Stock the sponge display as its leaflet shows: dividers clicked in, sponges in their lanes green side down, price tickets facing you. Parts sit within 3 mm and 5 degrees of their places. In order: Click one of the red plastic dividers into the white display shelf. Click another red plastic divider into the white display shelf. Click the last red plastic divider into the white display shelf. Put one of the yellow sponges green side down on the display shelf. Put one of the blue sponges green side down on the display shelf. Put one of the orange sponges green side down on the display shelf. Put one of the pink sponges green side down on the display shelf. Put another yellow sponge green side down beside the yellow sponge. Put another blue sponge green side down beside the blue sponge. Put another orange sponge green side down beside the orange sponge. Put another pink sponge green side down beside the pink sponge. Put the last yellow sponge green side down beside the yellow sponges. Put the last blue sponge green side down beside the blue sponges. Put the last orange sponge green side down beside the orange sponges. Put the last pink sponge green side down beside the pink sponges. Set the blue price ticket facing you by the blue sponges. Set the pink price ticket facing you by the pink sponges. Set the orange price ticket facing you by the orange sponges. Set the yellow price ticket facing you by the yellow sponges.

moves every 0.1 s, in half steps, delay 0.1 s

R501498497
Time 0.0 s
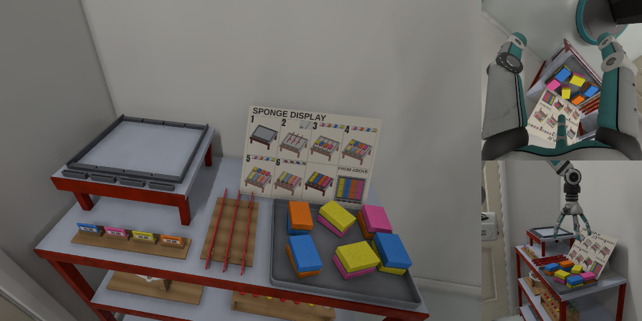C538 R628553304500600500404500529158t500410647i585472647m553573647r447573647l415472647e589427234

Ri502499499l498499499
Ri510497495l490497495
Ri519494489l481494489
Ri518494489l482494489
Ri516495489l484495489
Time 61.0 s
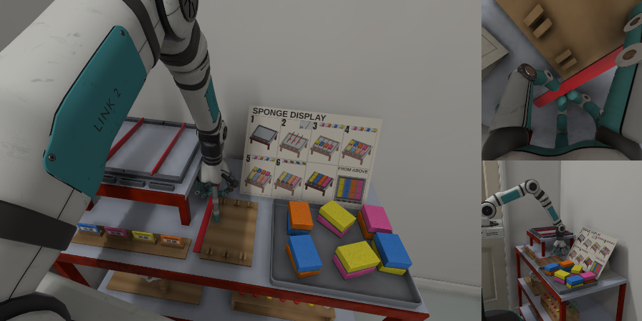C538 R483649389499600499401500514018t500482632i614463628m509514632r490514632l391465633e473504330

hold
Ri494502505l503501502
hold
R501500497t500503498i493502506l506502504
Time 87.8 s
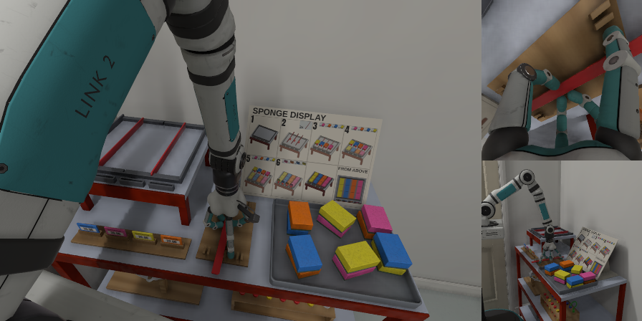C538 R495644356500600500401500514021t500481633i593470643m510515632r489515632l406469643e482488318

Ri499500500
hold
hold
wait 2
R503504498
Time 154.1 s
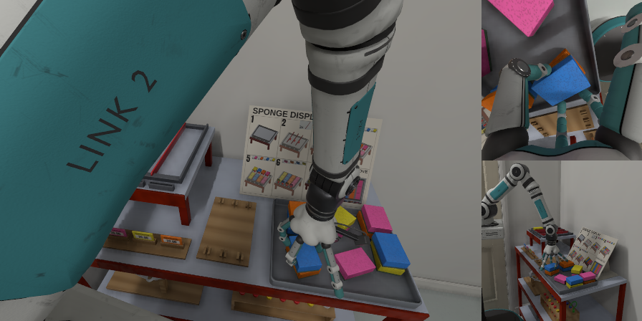C538 R545632329500600500401499488064t500460646i612463629m524532647r476533646l387463629e507481295

Rt500506498i496502503m496495498r503496499l505501504
Rt500506498i494502505l506502505
Rt500506499i494502505r503496499l506502505
Ri494502505m497496499l506502505
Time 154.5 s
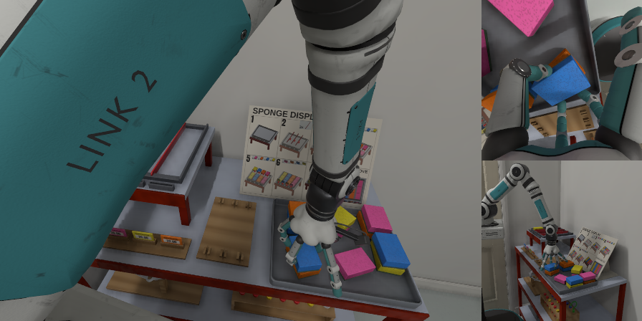C538 R545632329499600500401499488060t500462646i607465633m522531646r477532646l392465633e507481295

Ri494502505m497495499r503496499l506502505
Rt500505499i494502504l506502504
R499498498500498500500t500503499i494502504m498497499r501497499l506502504
Rt500502500i494502504m499498500r500499500l506502504
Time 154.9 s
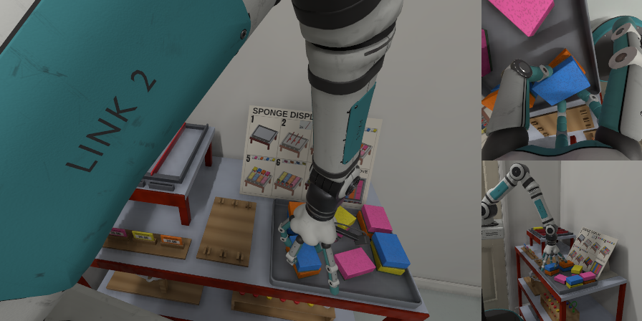C538 R545632329500600500401500487058t500463646i600467638m522530646r478531646l398467637e507481295

R498498497t500501500i497501502m500499500
R498492497i502500499l501500501
R499486498t500501500i505498497m501500500r500501500l498499499
R499476498t500500499i507498496l495499497
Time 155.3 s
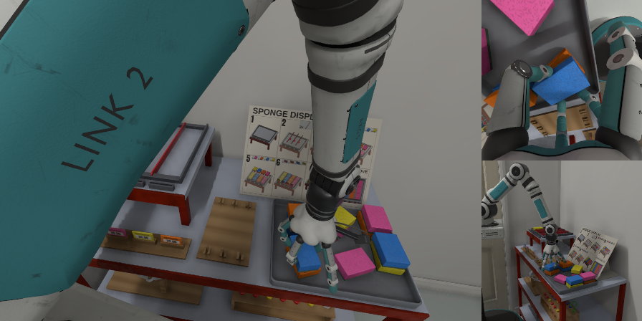C538 R545631329500600500401500487058t500463646i599468640m522530646r477531646l400467639e506481294

R496464501t500499500i506498496l494498496
R483454504500502500500t500501500i505498496m499499500l495499496
R468450510t500500501i504499497m500501500l496499497
R453446517500504500500i503499497l497499497
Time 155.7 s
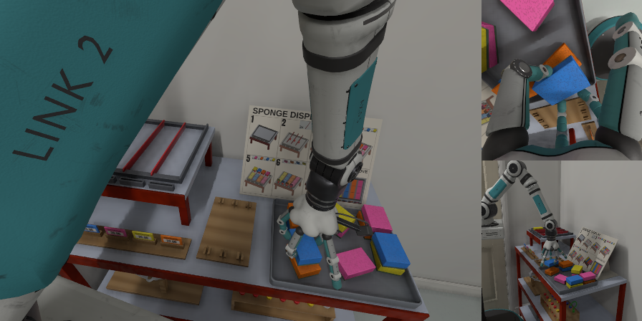C538 R541622331500600500401500488060t500462646i607465635m522530646r477531646l393466635e500474291

R442444522500504500500t500501500i503499498m499499500
R437440525500504500500t500500499m500501500l498499498
R435440525500504500500
R434440523501506502500t500501500i501499499m499499500
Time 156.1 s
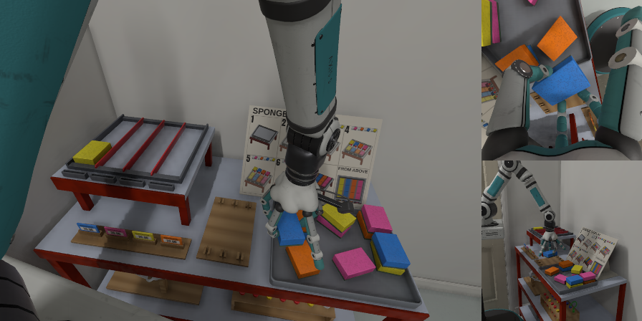C538 R528609336501600500400501491060t500462646i610464632m522531646r477531646l393465634e488466287

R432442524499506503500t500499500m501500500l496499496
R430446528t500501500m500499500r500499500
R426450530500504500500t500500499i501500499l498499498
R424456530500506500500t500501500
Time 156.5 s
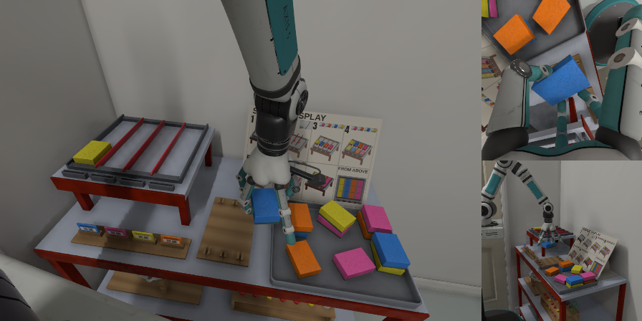C538 R515599341500600500400500494060t500462646i610464631m522531646r477531646l392465634e480462283

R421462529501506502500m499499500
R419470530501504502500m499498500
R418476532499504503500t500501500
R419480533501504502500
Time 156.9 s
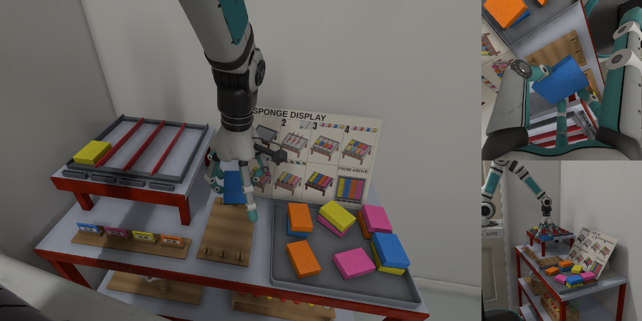C538 R495591349500600500400500499059t500462646i609465633m522530647r477531646l392465633e469459280

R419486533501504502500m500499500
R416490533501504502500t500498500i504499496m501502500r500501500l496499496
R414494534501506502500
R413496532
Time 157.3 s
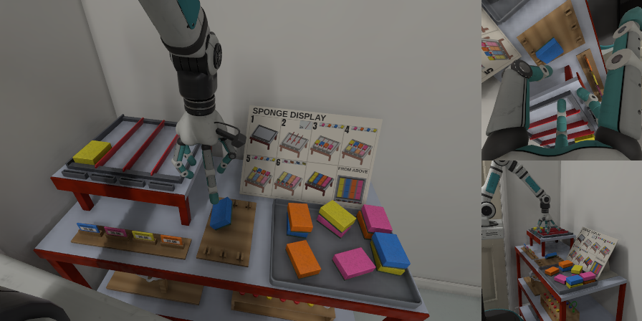C538 R477589357501600500400501503060t500461646i609465632m522530647r477531646l392465633e464459281

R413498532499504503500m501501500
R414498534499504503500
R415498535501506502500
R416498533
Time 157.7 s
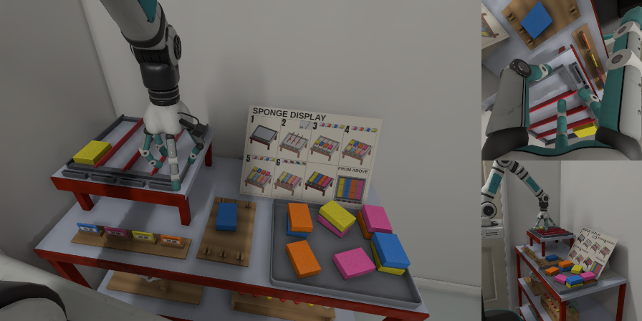C538 R460589363500600499400500505062t500461646i609465632m523531647r477532646l392465633e460460285

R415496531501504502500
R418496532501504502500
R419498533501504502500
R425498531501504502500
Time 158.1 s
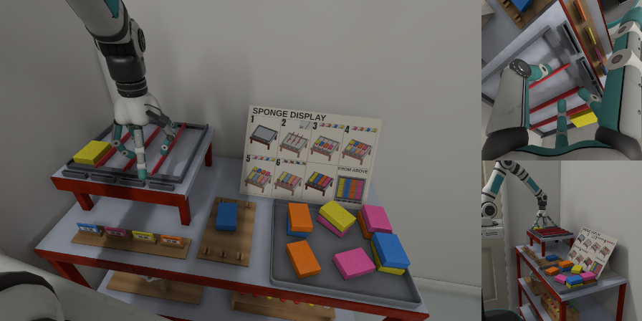C538 R442589371500600500400500509062t500461646i609465632m523531647r477532646l392465633e454463291

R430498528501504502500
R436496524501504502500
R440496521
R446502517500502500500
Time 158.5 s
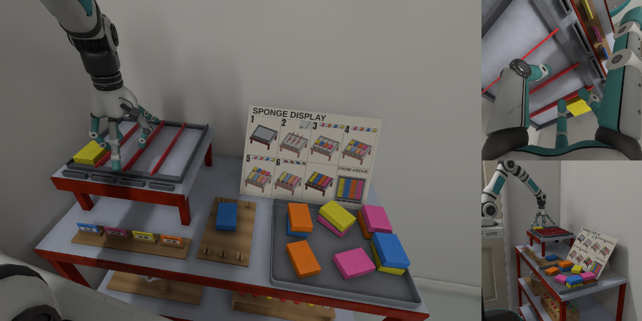C538 R427589377500600500401500512062t500461646i609465632m523531647r477532646l392465633e448466296

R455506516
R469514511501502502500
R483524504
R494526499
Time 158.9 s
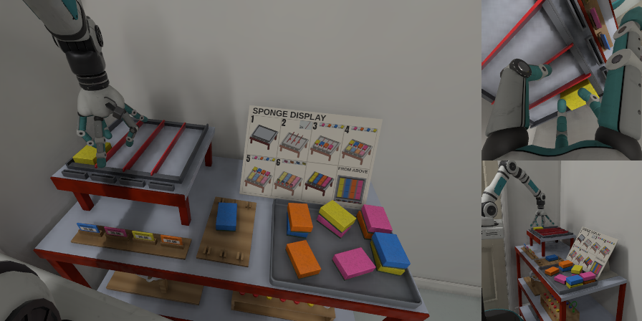C538 R417592381500600500401500513062t500461646i609465632m523531647r477532646l392465633e443470301

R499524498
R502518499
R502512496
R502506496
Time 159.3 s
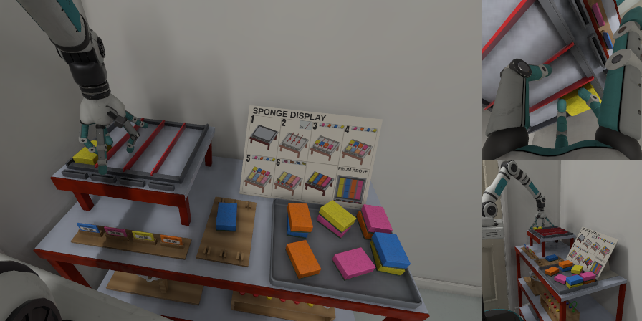C538 R417596381500600500401500513062t500461646i609465632m523531647r477532646l392465633e442472303

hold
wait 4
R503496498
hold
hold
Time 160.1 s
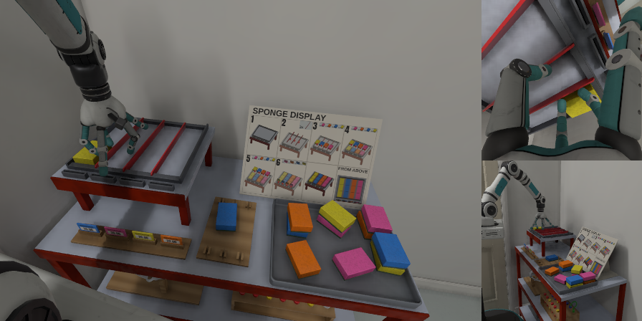C538 R417597381500600500401500513062t500461646i609465632m523531647r477532646l392465633e443472303

hold
R502490496t500497500m502503500r498502500
R504480495t500494500m504505500r496505500
R514474493t500493500m504506500r495506500
R529476490
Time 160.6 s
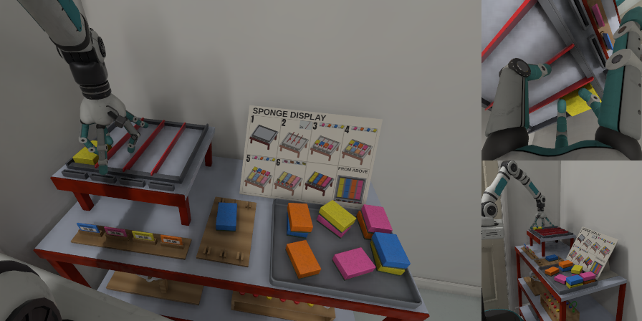C538 R418594380500600500401500513069t500457646i609465632m525534647r475534647l392465633e443471301

R549484486500498500500m502503500
R565492482
R579498478500496500500
R587500475
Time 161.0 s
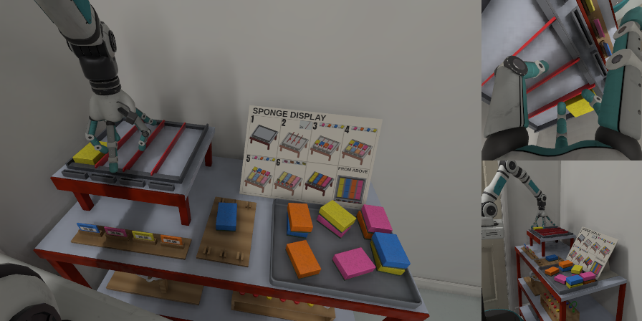C538 R427592378500600500401500512077t500453646i609465632m527538647r472538647l392465633e447468299

R591500475500496500500
R591498475
R593498473499496498500
R593498473
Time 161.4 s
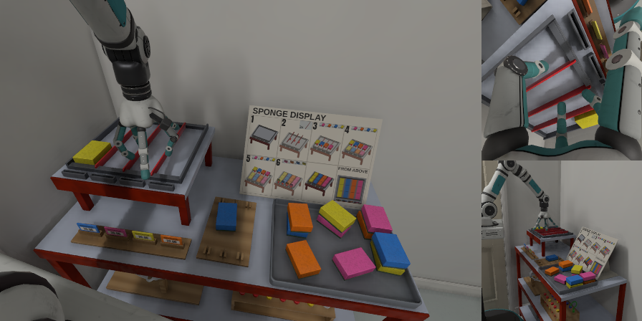C538 R446592373499600500400499509078t500453646i609465632m528538647r472538647l392465633e455465295

R593500473499496498500
R593498473
R591498475502496499500
R590500473
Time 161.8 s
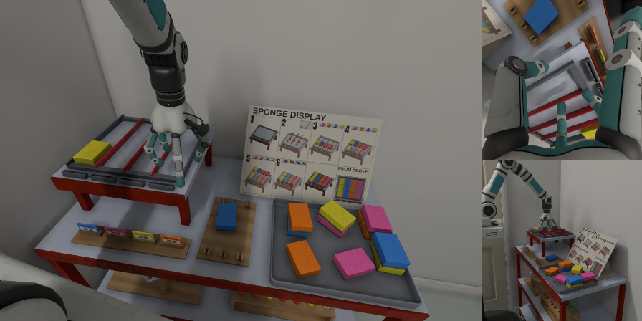C538 R468592368499600500400499506078t500453646i609465632m528538647r472538647l392465633e463463290

R591504475499496498500
R590512476499496498500
R578534479
R561556483
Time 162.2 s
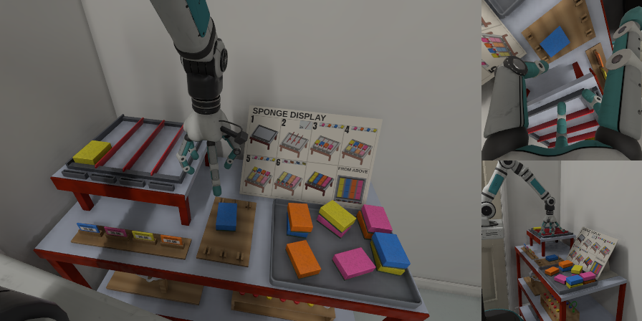C538 R487595363499600500400499503078t500453646i609465632m528538647r472538647l392465633e470464291

R535574488500498500500
R516582494
R505582497
R501576497
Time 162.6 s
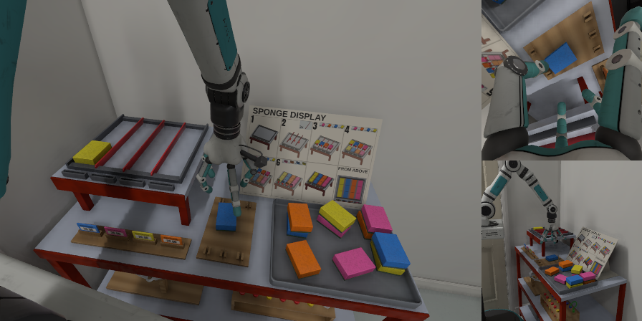C538 R494611361499600499400499502078t500453646i609465632m528538647r472538647l392465633e475471301

R501568497
R499562498
R501554497
R501548497
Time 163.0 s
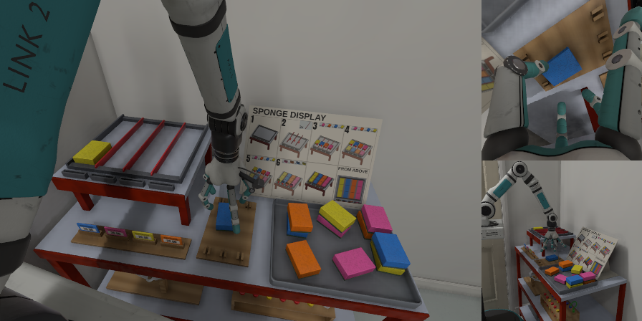C538 R494626361499600499400499502078t500453646i609465632m528538647r472538647l392465633e478478310

R501542497
R501536497
R501530497
R502524499
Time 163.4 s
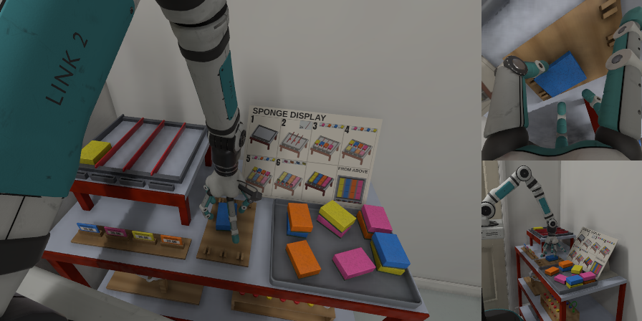C538 R494635361499600499400499502078t500453646i609465632m528538647r472538647l392465633e479484315

R501516497
R501510497
hold
hold
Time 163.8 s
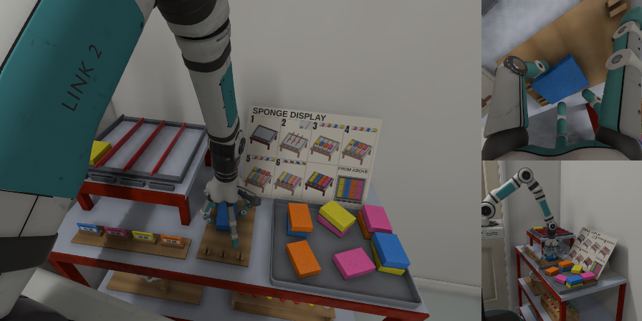C538 R494638361499600500400499502078t500453646i609465632m528538647r472538647l392465633e480485316

hold
R502502496
R503504498t500501500m499499500r501499500l495499496
R503504498i503499497
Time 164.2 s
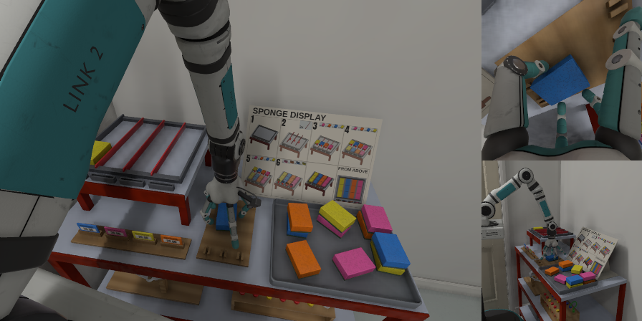C538 R494639361499600500400499502078t500453646i609465632m528538647r472538647l392465633e480486316

Rt500505499i501499499m497496499r503496499l498499498
Rt500502500i503499497m499498500r502498500l497499497
Rt500503500m498498500r502498500l498499498
Rt500499501m500500501r500500501l497499497
Rt500501500i503499497m499499500r500499500
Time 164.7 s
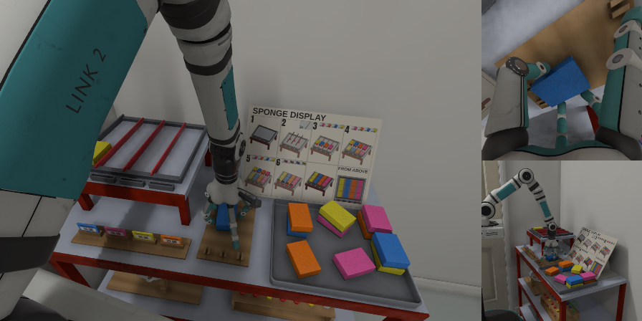C538 R494640361499600500400499502071t500456647i610464632m526536647r474535647l389464631e480486317

Rt500504500m498496500r502497500
Rt500505500m497495500r503496500
Rt500505500m497496500r503496500
Rt500504500m497496500r503496500
Rt500502499m498498499r501499499
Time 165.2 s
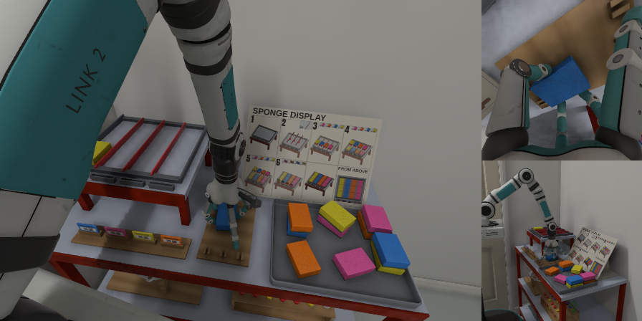C538 R494640361499600500400499502062t500461647i610464632m523532647r477532647l389464631e480486317

Rt500505498i499500500m497496498r503496498l501500500
Rt500506498i496501504m497495498l504501504
Rt500507498i494502505m497495498r503496499l506502505
Ri495502504l506502505
Ri495502504r503496499l505502504
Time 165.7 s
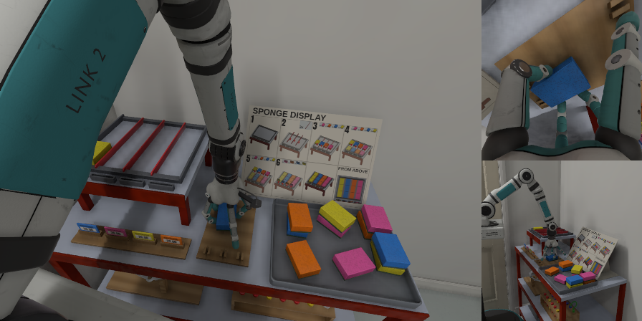C538 R494640361499600500400499502059t500463646i604466637m522530646r478531646l395466636e480486317

Ri495502504l505502504
Rm497496499l503501502
Rt500504499i499500501m498497499r502497499l501500501
Rt500501500i501499499m499499500r500499500l499499499
